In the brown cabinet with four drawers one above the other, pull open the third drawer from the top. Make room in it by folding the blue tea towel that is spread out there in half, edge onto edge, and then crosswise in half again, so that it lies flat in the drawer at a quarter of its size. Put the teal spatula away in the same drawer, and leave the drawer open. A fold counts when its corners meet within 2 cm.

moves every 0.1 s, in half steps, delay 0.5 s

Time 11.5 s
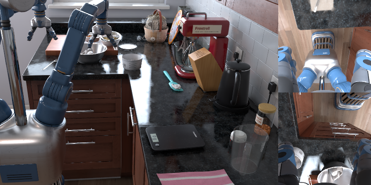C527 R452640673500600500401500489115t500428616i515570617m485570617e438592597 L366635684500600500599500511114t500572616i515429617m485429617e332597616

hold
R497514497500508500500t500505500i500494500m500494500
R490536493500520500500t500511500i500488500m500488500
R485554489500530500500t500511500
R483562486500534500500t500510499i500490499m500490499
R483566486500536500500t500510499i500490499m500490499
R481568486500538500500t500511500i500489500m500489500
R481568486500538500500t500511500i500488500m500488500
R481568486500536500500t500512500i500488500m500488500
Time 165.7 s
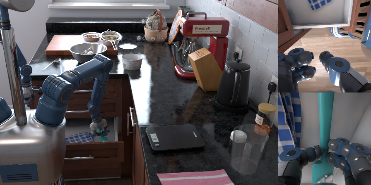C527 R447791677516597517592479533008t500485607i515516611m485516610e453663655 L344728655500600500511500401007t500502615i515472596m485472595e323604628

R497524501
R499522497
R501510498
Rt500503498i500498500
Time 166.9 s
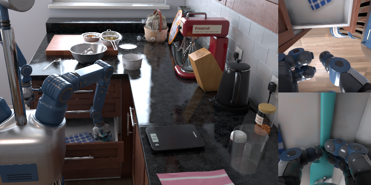C527 R451800677519597514596478519005t500486607i515510606m485516609e454672655 L344728655500600500511500401007t500502615i515472596m485472595e323604628

Rt500498500i500502500m500502500
Rt500497500i500503500m500503500
Rt500496501i500504501m500503500
Rt500490501i500513502m500508500
Rt500485501i500515503m500509500
Rt500485501i500517503m500507500
Rt500487501i500510502
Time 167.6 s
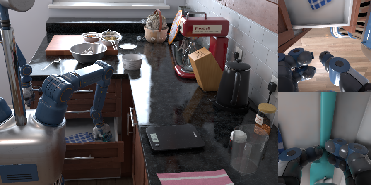C527 R451800677519597514596478519006t500485606i515510606m485517609e454672655 L344728655500600500511500401007t500502615i515472596m485472595e323604628

Rt500489502i500505501
Rt500491502i500501501
Rt500492503
hold
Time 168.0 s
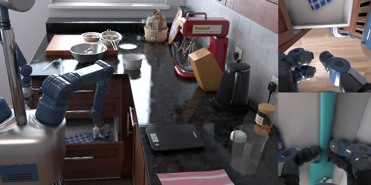C527 R451800676519597514596478519022t500477606i515520607m485523609e454673655 L344728655500600500511500401007t500502615i515472596m485472595e323604628

Rt500494504
Rt500495504
Rt500495505
R496496499t500496505
R497476497
R499458496
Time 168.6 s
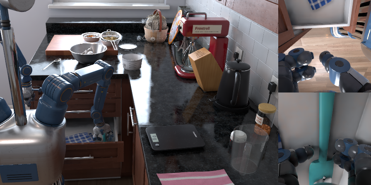C527 R451800677519597514596478519034t500470606i515527609m485526609e454672655 L344728655500600500511500401007t500502615i515472596m485472595e323604628

R502446494t500503499
R502440486t500505498
R504428480t500505497
R508420475
R508418473t500502499
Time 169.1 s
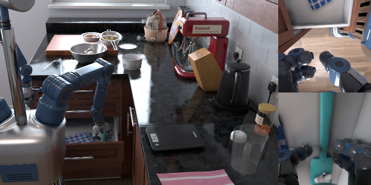C527 R451796676519597514596479519037t500467610i515527609m485526609e454670655 L344728655500600500511500401007t500502615i515472596m485472595e323604628

R508416473e506418468
R507414477
R508412480
R509408484
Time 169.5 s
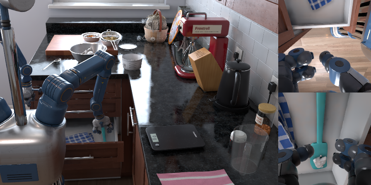C527 R451782673519597514596478519034t500470609i515527609m485526609e456656652 L344728655500600500511500401007t500502615i515472596m485472595e323604628

R513408485
R512410487
R509422490
R506440494e469448465
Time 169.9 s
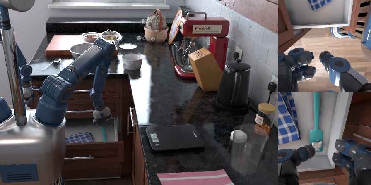C527 R453763667519597515596478519032t500472608i515527609m485526609e457638646 L344728655500600500511500401007t500502615i515472596m485472595e323604628

R503462497
R501484496
hold
hold
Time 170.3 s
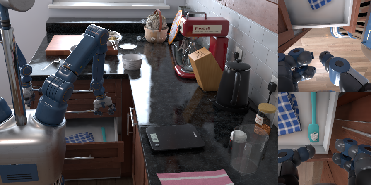C527 R455743664519597515596478519032t500472608i515527609m485526609e449618636 L344728655500600500511500401007t500502615i515472596m485472595e323604628

hold
hold
hold
hold
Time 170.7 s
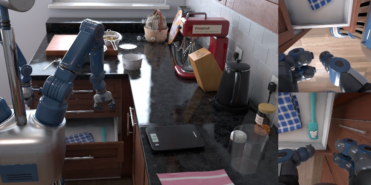C527 R456736663519597514596478519032t500472608i515527609m485526609e445610631 L344728655500600500511500401007t500502615i515472596m485472595e323604628

hold
hold
hold
hold
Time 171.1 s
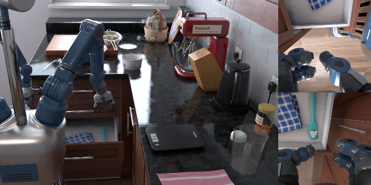C527 R456736663519597514596478519032t500472608i515527609m485526609e445610631 L344728655500600500511500401007t500502615i515472596m485472595e323604628

hold
hold
hold
hold
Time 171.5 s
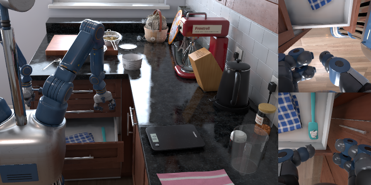C527 R456736663519597514596478519032t500472608i515527609m485526609e445610631 L344728655500600500511500401007t500502615i515472596m485472595e323604628

done
